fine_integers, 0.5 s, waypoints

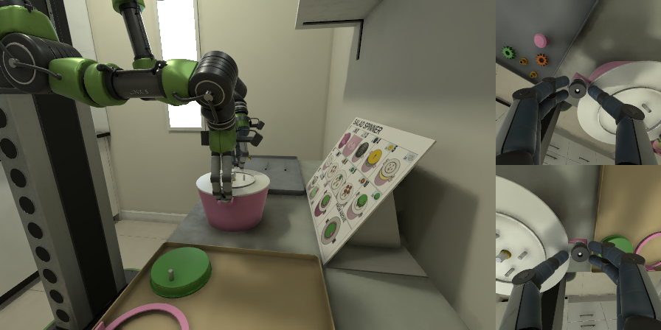R 558 -135 134, 2 -6 -100, 22 -97 6, 29, tips 0 -23 145, 12 23 147, -12 23 146. L 525 90 134, -4 4 -100, 57 -82 -6, 27, tips 0 23 145, 12 -22 147, -12 -22 146. Base. Camera 727 -580 336, -24 93 -29, 97 25 -1
55838,-13514,13400,30592,3414,225,2886,0,-2333,14531,1152,2269,14663,-1152,2257,14635,52453,9049,13362,-29460,-9293,422,2745,0,2276,14515,1151,-2185,14664,-1151,-2172,14644,0,0,0

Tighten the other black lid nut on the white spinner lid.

55691,-13432,13511,28999,10662,334,3018,0,-2372,14545,1152,2251,14654,-1151,2228,14626,52490,9022,13395,-26650,-15842,428,3034,0,2364,14552,1151,-2335,14665,-1151,-2329,14621,12,-12,-1
